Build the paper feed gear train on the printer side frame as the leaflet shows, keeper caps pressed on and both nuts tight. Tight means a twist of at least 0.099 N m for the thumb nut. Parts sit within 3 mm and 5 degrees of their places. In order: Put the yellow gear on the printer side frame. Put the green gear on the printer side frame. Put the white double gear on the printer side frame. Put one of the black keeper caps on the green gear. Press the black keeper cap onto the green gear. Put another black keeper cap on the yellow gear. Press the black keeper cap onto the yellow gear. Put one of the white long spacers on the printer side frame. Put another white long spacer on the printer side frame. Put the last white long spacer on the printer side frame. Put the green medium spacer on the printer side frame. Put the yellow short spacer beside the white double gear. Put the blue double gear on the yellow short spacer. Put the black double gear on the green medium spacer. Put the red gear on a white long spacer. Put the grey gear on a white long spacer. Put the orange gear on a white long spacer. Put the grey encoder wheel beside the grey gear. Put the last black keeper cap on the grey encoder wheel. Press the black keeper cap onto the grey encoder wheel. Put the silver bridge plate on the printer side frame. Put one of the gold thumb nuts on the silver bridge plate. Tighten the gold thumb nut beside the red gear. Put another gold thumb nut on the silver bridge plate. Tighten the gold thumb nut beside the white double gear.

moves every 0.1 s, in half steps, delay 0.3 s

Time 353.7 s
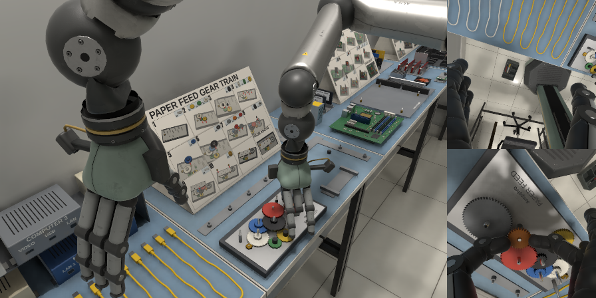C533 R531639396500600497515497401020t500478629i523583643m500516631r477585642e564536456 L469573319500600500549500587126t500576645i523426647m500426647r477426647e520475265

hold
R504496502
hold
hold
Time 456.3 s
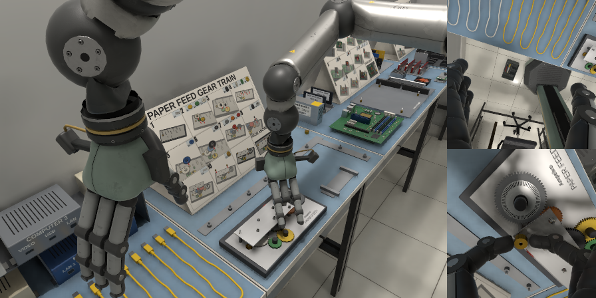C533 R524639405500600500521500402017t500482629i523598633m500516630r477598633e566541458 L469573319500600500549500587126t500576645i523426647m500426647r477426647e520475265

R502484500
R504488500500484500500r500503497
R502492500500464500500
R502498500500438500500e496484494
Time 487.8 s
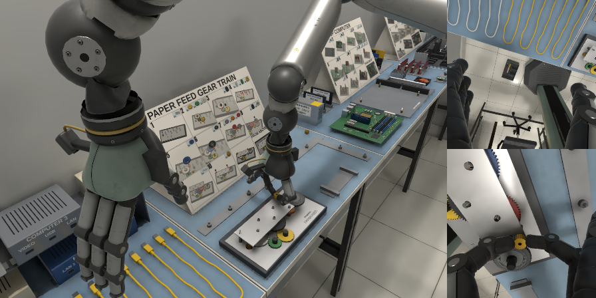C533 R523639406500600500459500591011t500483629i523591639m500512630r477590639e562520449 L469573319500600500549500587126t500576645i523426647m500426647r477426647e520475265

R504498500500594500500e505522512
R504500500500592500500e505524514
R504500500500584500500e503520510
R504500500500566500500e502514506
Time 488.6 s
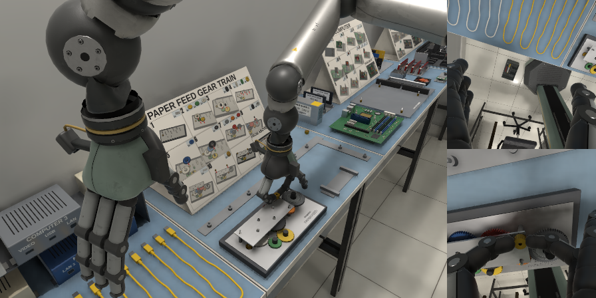C533 R524639406500600500580500560011t500483629i523589640m500512630r477587640e564529454 L469573319500600500549500587126t500576645i523426647m500426647r477426647e521476265

hold
hold
Rt500502499i500504497m500497499
Rt500501500i500501499m500499500
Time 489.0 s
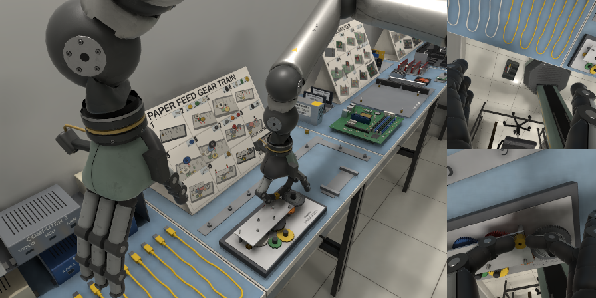C533 R524639406500600500582500557011t500483629i523589640m500512630r477587640e564529454 L469573319500600500549500587126t500576645i523426647m500426647r477426647e521476265

Rt500499500i500501500m500501500
hold
Rt500499500m500501500
Rt500499500m500501500
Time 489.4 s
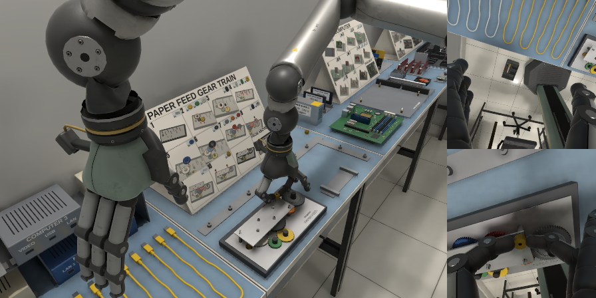C533 R524639406500600500582500557011t500483629i523588641m500512630r477587640e564529454 L469573319500600500549500587126t500576645i523426647m500426647r477426647e521476265

Rt500496500m500503500
Rt500495500m500503500
Rt500496500
Rt500499500i500506496m500503500r500507496
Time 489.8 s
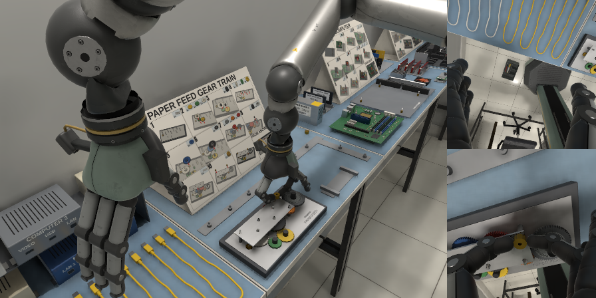C533 R524639406500600500582500557014t500482629i523589640m500514630r477587640e564529454 L469573319500600500549500587126t500576645i523426647m500426647r477426647e521476265

R502498500500498502500t500501500i500509493r500510493
R502498500500482502500i500509493r500511492
R502498500500460500500i500507494r500509493
R500498500500436500500t500501500i500506495r500507495
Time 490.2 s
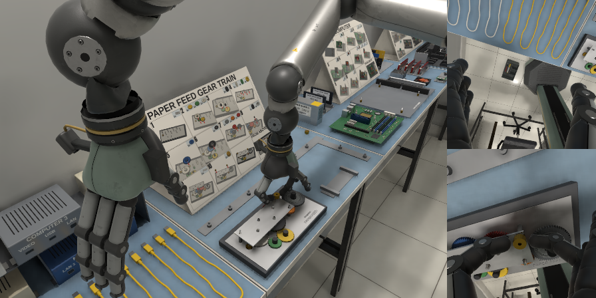C533 R524639406500600500582500557021t500478629i523592638m500517630r477590639e564529454 L469573319500600500549500587126t500576645i523426647m500426647r477426647e521476265

R500498500500416500500
R502498500500408500500r500502498
R502498502500406500500
R502498502500406500500e493474484
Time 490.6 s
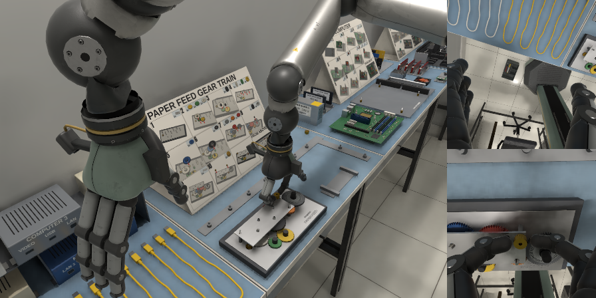C533 R523639406500600500556500583021t500479629i523601630m500518630r477601630e564527454 L469573319500600500549500587126t500576645i523426647m500426647r477426647e521476265

R500498500500406500500r500504497
R500496500500406500500r500504496
R502498500500410500500
R502498500500424500500r500501499
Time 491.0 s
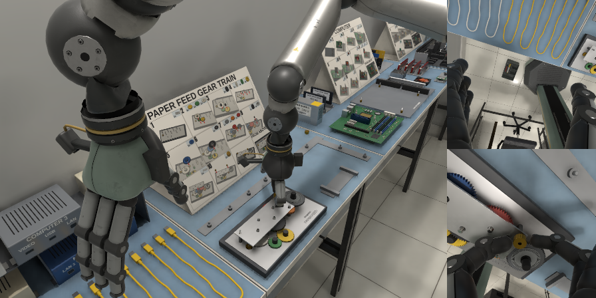C533 R523639406500600500489500599021t500480629i523603629m500518630r477599633e563522451 L469573319500600500549500587126t500576645i523426647m500426647r477426647e521475265

R502500502500446500500
R502498502500472500500
hold
hold
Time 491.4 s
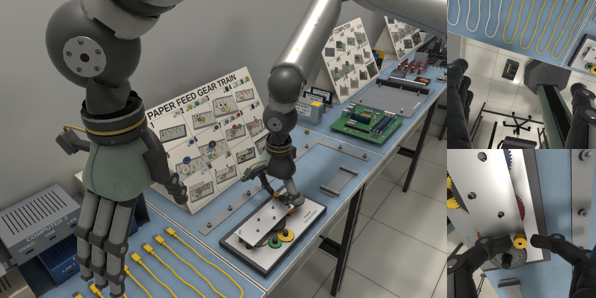C533 R523639406500600500434500575021t500480629i523603629m500518630r477603629e562518448 L469573319500600500549500587126t500576645i523426647m500426647r477426647e520475265

hold
Rt500504500m500497500
R502498498t500505500m500495500
hold
Rt500499500m500495500
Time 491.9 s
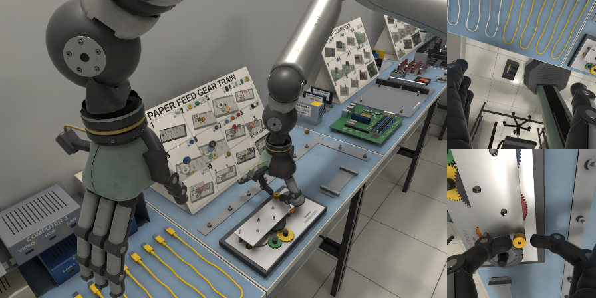C533 R523639406500600501429500570020t500480629i523603629m500518630r477602629e561517447 L469573319500600500549500587126t500576645i523426647m500426647r477426647e520475265

Rm500495500
Rt500500499m500499499
Rt500503499i500498502m500497498r500496503
Ri500495504r500494505
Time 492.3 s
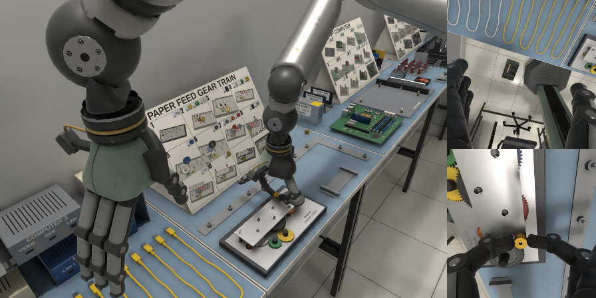C533 R523639405500600501429500570013t500482629i523603629m500513631r477602629e561517447 L469573319500600500549500587126t500576645i523426647m500426647r477426647e520475265

Ri500494505m500496498r500494505
Rt500503499i500494505r500494505
Ri500494505r500494505
Rr500493505
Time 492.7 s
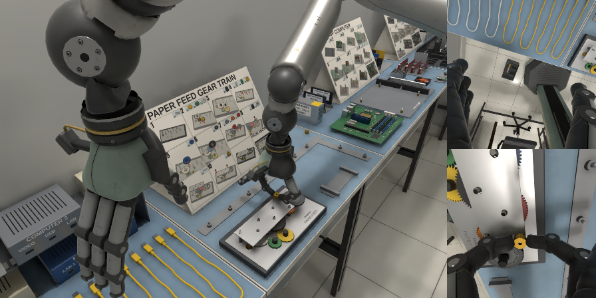C533 R523639406500600501429500570012t500483629i523599632m500512630r477598632e561517447 L469573319500600500549500587126t500576645i523426647m500426647r477426647e520475265

R502498502498510500500i500498502r500496503
R502500502498528500500
R502500502500552502500
R502498502502576502500e500514508
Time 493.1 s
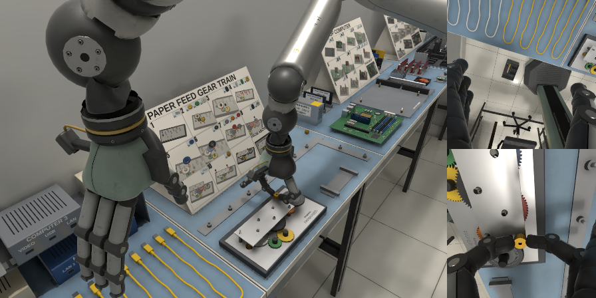C533 R523639405500600500429500571012t500483629i523593637m500512630r477592638e561517447 L469573319500600500549500587126t500576645i523426647m500426647r477426647e520475265

R504498500500590500500e503518510
R504500500500594500500e505522514
R504500500500592500500e505524514
R504498500500594500500e505524514
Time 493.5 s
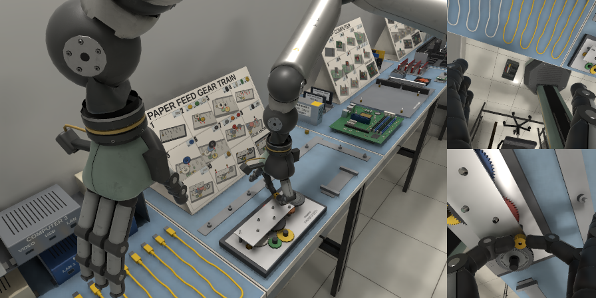C533 R523639406500600500467500595011t500483629i523592638m500512630r477591639e562519449 L469573319500600500549500587126t500576645i523426647m500426647r477426647e520475265

R504498500500594500500e505524514
R504500500500592500500e503522512
R504500500500584500500
R502498498500566500500
